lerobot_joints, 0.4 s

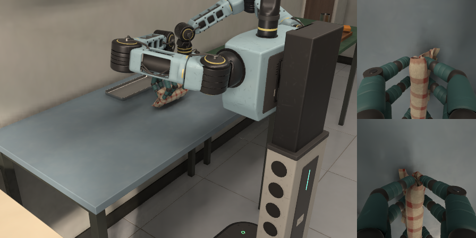R joints 118 17 -124 97 -64 65 62, 454 -50 76, 0 0 -100, -100 -6 0, 6, tips 18 -10 131, 19 12 131, -19 13 131, -19 -17 131. L joints 97 31 -99 102 -85 83 74, 445 75 74, 0 0 -100, 100 6 0, 15, tips 19 15 131, 19 -17 131, -19 -13 130, -19 19 130. Torso joints 653. Base. Camera -592 1058 715, 62 -63 -47, -72 -70 0
{"right_j1.pos": 118.3, "right_j2.pos": 17.3, "right_j3.pos": -123.7, "right_j4.pos": 97.3, "right_j5.pos": -63.7, "right_j6.pos": 65.0, "right_j7.pos": 62.4, "right_grip.pos": 6, "right_thumb_x.pos": 18.4, "right_thumb_y.pos": -9.9, "right_thumb_z.pos": 130.6, "right_index_x.pos": 18.6, "right_index_y.pos": 12.5, "right_index_z.pos": 130.9, "right_middle_x.pos": -18.6, "right_middle_y.pos": 13.3, "right_middle_z.pos": 131.2, "right_ring_x.pos": -18.6, "right_ring_y.pos": -16.9, "right_ring_z.pos": 130.9, "left_j1.pos": 97.2, "left_j2.pos": 30.5, "left_j3.pos": -99.2, "left_j4.pos": 102.4, "left_j5.pos": -85.2, "left_j6.pos": 83.4, "left_j7.pos": 74.5, "left_grip.pos": 13, "left_thumb_x.pos": 18.6, "left_thumb_y.pos": 14.5, "left_thumb_z.pos": 130.7, "left_index_x.pos": 18.6, "left_index_y.pos": -16.6, "left_index_z.pos": 130.8, "left_middle_x.pos": -18.6, "left_middle_y.pos": -13.2, "left_middle_z.pos": 129.9, "left_ring_x.pos": -18.6, "left_ring_y.pos": 18.6, "left_ring_z.pos": 130.4, "t1.pos": 653.5, "forward.pos": 0.0, "left.pos": 0.0, "turn_left.pos": 0.0}

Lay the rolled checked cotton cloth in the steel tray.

{"right_j1.pos": 118.4, "right_j2.pos": 17.2, "right_j3.pos": -123.7, "right_j4.pos": 97.3, "right_j5.pos": -63.7, "right_j6.pos": 64.9, "right_j7.pos": 62.5, "right_grip.pos": 5, "right_thumb_x.pos": 18.4, "right_thumb_y.pos": -10.2, "right_thumb_z.pos": 130.4, "right_index_x.pos": 18.6, "right_index_y.pos": 12.2, "right_index_z.pos": 130.9, "right_middle_x.pos": -18.6, "right_middle_y.pos": 11.6, "right_middle_z.pos": 130.6, "right_ring_x.pos": -18.6, "right_ring_y.pos": -15.8, "right_ring_z.pos": 130.5, "left_j1.pos": 97.2, "left_j2.pos": 30.6, "left_j3.pos": -99.2, "left_j4.pos": 102.6, "left_j5.pos": -85.2, "left_j6.pos": 83.4, "left_j7.pos": 74.6, "left_grip.pos": 0, "left_thumb_x.pos": 18.6, "left_thumb_y.pos": 12.2, "left_thumb_z.pos": 129.7, "left_index_x.pos": 18.6, "left_index_y.pos": -13.0, "left_index_z.pos": 129.2, "left_middle_x.pos": -18.6, "left_middle_y.pos": -12.2, "left_middle_z.pos": 129.6, "left_ring_x.pos": -18.6, "left_ring_y.pos": 16.7, "left_ring_z.pos": 130.0, "t1.pos": 653.5, "forward.pos": 13.2, "left.pos": 0.0, "turn_left.pos": 0.0}
